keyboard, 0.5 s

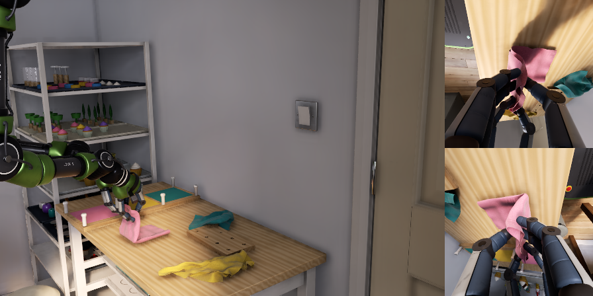R -304 505 1339, 2 94 33, -84 19 -51, 0, tips 0 -8 146, 12 4 148, -12 5 147. L -350 507 1400, 33 94 -8, 72 -19 67, 0, tips 0 9 147, 12 -5 148, -12 -5 148. Base. Camera 1383, -1 21 98, 100 3 0

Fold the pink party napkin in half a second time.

R> d9 f5 w7 k1 j1 L> d9 f5 w7 k1 j1
